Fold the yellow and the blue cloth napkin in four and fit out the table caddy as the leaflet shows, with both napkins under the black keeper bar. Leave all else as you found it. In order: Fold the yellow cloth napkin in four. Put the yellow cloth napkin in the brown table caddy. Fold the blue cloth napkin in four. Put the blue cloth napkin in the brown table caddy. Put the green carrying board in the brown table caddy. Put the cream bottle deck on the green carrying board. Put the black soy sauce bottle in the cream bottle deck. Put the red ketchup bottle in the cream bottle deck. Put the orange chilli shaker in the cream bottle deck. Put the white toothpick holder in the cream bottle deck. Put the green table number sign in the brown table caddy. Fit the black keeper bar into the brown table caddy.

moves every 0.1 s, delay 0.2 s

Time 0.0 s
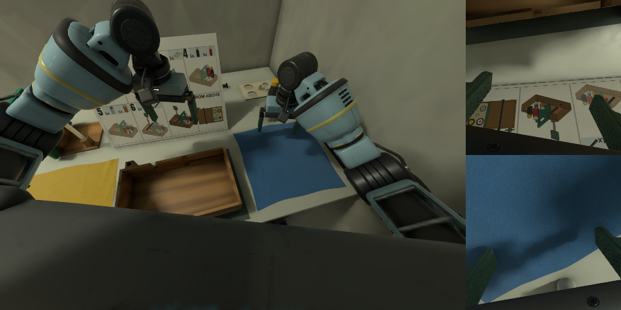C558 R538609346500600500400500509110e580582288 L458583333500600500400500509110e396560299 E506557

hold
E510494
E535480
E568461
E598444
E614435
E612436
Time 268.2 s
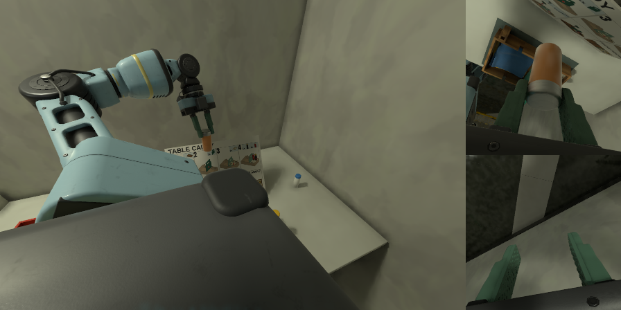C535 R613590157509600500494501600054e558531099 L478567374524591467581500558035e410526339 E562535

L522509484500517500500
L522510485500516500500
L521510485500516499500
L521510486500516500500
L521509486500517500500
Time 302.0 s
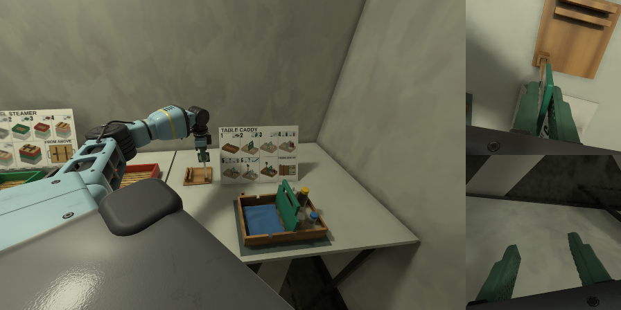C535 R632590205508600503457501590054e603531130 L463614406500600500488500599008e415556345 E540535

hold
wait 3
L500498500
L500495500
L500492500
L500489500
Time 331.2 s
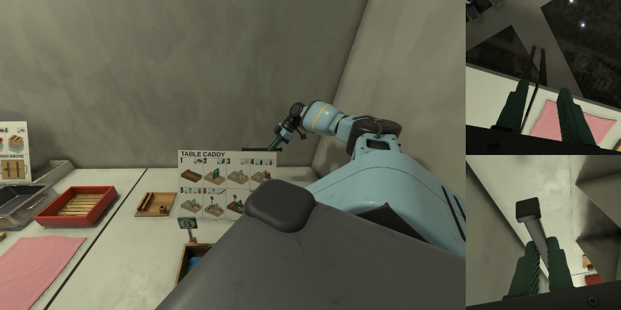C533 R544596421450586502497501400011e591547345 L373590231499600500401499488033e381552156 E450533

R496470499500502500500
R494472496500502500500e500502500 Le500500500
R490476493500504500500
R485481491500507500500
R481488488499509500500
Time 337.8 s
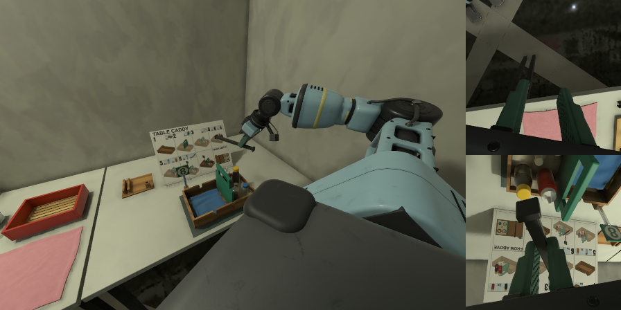C533 R505582392460587531440501420011e595536340 L373590231499600500401499488033e381552156 E450533

R478514479500508500500
R478515480499508500500
R479515481500509500500
R479515481500509500500
R479516481500509500500
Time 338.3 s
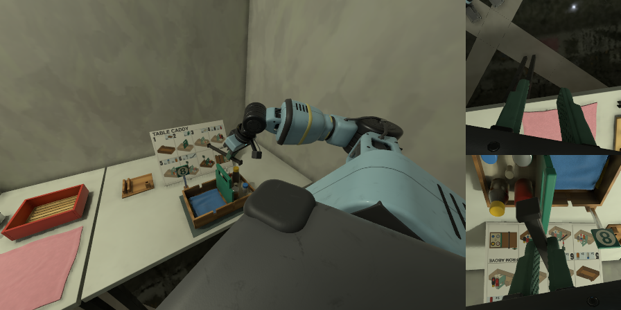C533 R493590381466587536428500431011e587554347 L373590231499600500401499488033e381552156 E450533

R479519482500508500500
R480521484500507500500
R481522486500508500500
R482523487500508500500
R483523488501507500500
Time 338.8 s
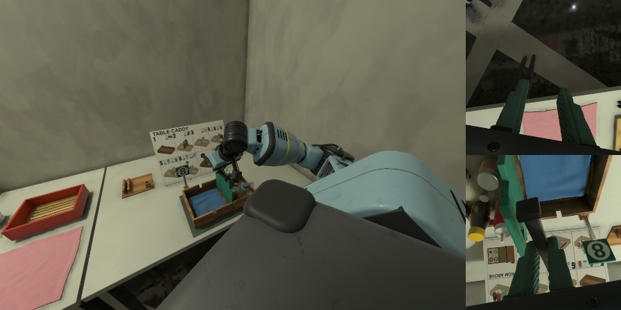C533 R483600372472587541418500443011e572575352 L373590231499600500401499488033e381552156 E450533

R486525490501506500500
R489527492500504500500
R492530495499502500500
R494531498
R496532501
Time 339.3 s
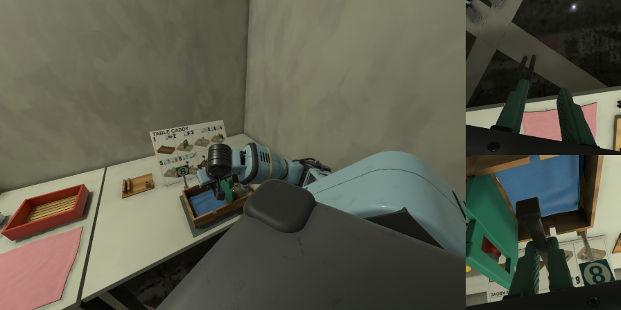C533 R475615367476587544413500451011e563587350 L373590231499600500401499488033e381552156 E450533

R497531502
R497529501
R498526501e501506496
R498520501
R499513502
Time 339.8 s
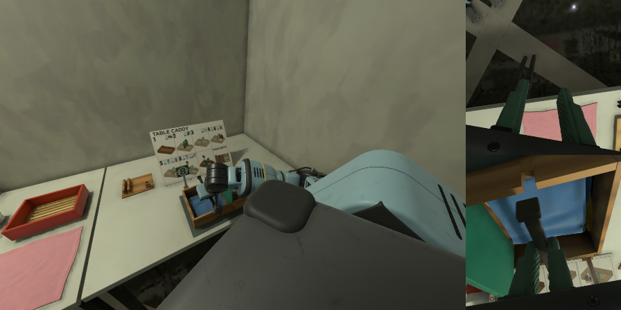C533 R473631367476587544413500451011e563592347 L373590231499600500401499488033e381552156 E450533

R499507500
hold
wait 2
R501500500
R501501501
R501503501
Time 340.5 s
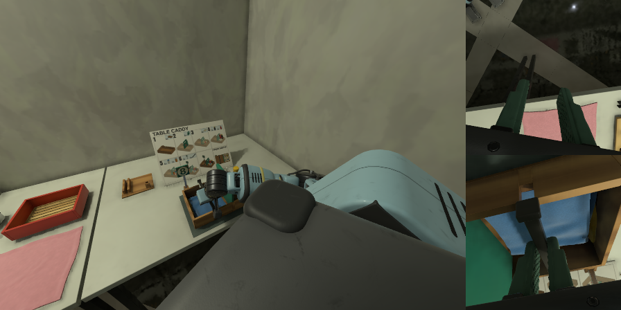C533 R473635368476587544413500451011e563593346 L373590231499600500401499488033e381552156 E450533

R501503500
R501502500
R500501500
hold
hold
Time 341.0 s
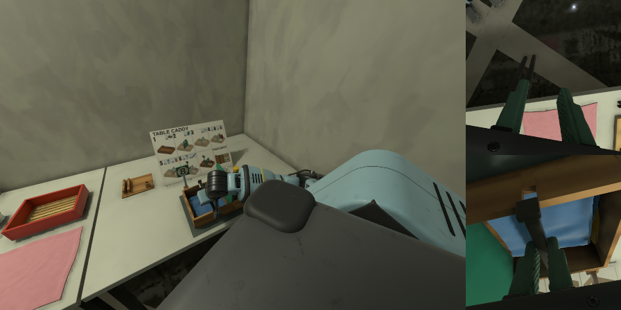C533 R474636368476587544413500451011e564593346 L373590231499600500401499488033e381552156 E450533

hold
R500500499
R500501499
R500503499
R499504500
R499504500
R500504500
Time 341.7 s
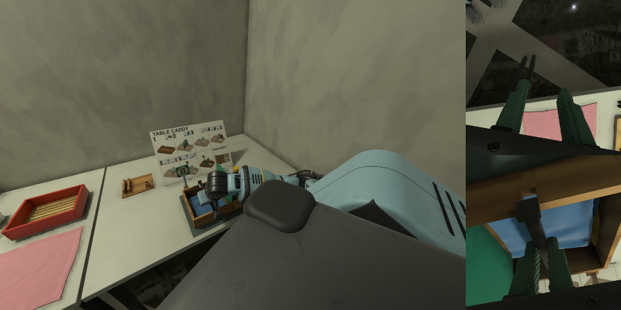C533 R473637368476587544413500451011e564594346 L373590231499600500401499488033e381552156 E450533

R500504500
R500504500
R500504500
R500505500
R500505500
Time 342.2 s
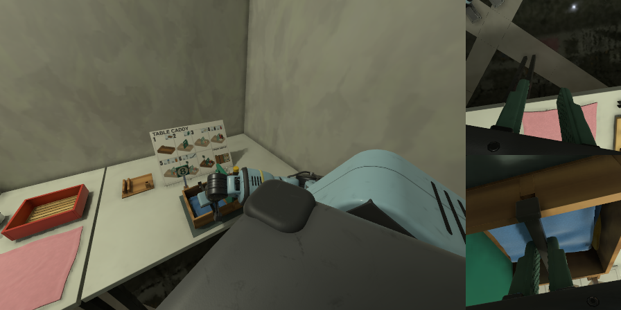C533 R473639368476587544413500451011e564595345 L373590231499600500401499488033e381552156 E450533

R500505500
R500504500
R501504500
R501503500
R500503500
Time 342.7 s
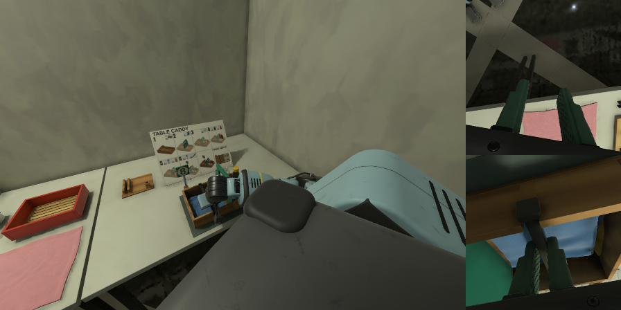C533 R473641368476587544413500451011e564596345 L373590231499600500401499488033e381552156 E450533

R500503500
R500503500
R500503500
hold
R500500500500500500500
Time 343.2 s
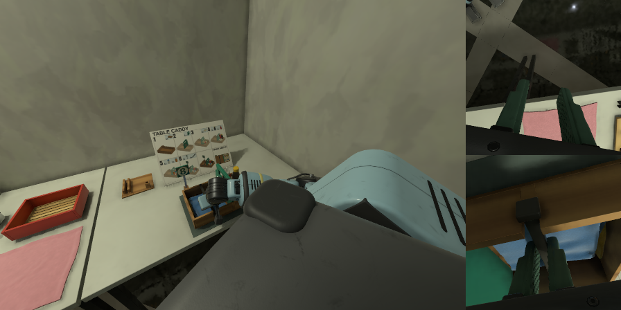C533 R473643368476586544413500451011e564596345 L373590231499600500401499488033e381552156 E450533

hold
hold
hold
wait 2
R500500500500500500517
hold
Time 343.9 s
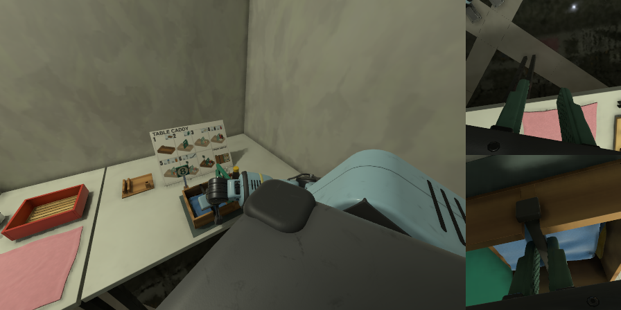C533 R473643368476586544413500451011e564596345 L373590231499600500401499488033e381552156 E450533

hold
hold
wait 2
R501493498
R503485495500500500504
R505475493
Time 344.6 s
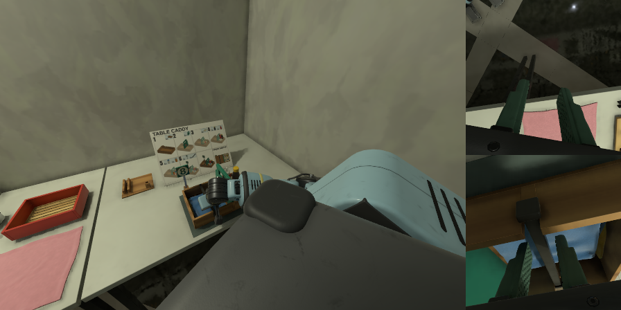C533 R474642368476586544413500451028e564596345 L373590231499600500401499488033e381552156 E450533

R506469491500499499503
R507465491499499499500
R508466491498499499503
R508466492498499499500
R508467492498499499503
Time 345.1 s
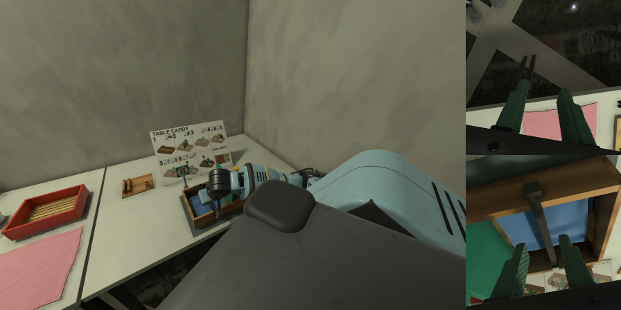C533 R477627363476587543413501450038e566590348 L373590231499600500401499488033e381552156 E450533

R508468492498499499500
R508469493498499499504
R510471494499498499500
R514474496499498499500
R519477500498497498500
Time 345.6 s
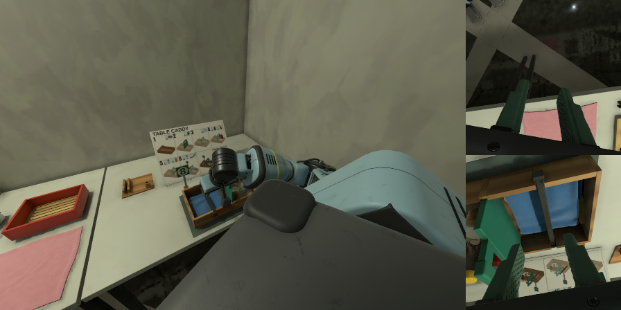C533 R481609359476589540415500448045e567582351 L373590231499600500401499488033e381552156 E450533

R525481503497496498505
R528485507497496498500e539455494
R529488509498496498500
R527489509498496499500
R525491507498496499500
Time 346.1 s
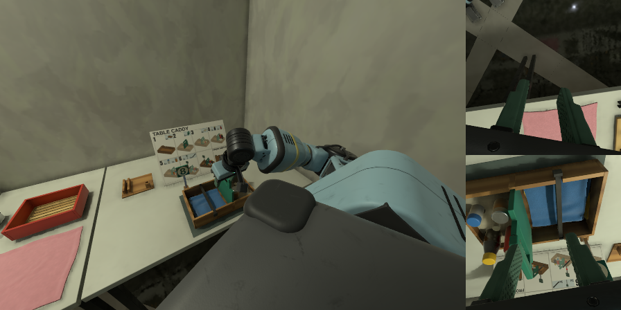C533 R493599361476591535418501443050e583562349 L372590231499600500401499488033e381551156 E450533

R526488507498496499505e525421473
R531487508498496498500
R534486510498496499503
R534486509498496499500
R531487508498496499500
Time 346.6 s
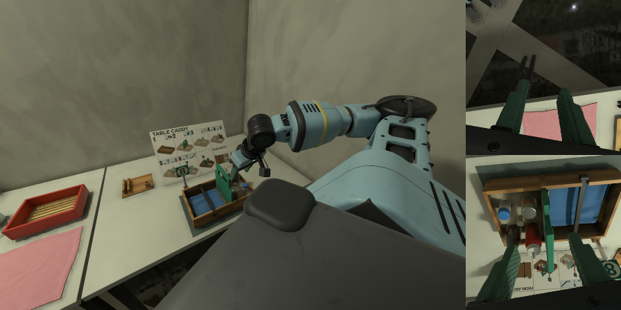C533 R508593366477592530423501436058e597525334 L372590232499600500401499488033e381552157 E450533

R526489508498496498500
R520492507498497498503
R515495505499498499500
R510497503
hold
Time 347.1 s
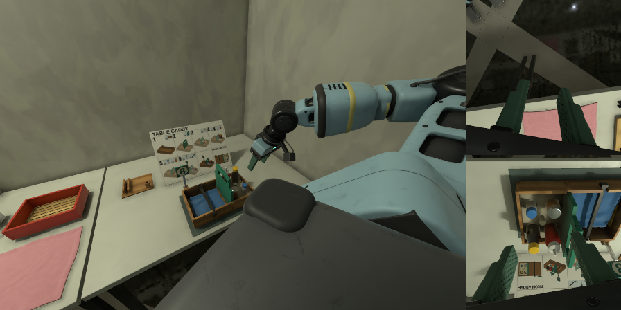C533 R522587370476594525427500431061e603517322 L372590232499600500401499488033e381552157 E450533

hold
hold
hold
hold
hold
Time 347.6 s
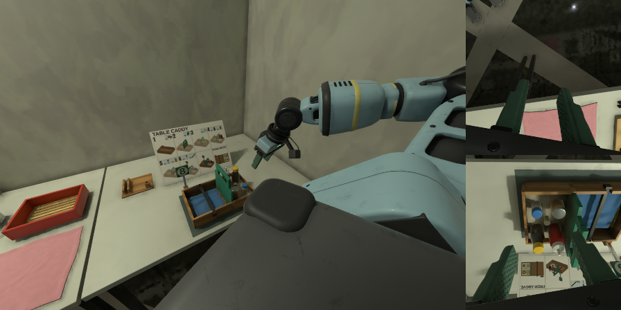C533 R524586370476594525428500431061e603517321 L372590231499600500401499488033e381552157 E450533

hold
hold
hold
hold
hold
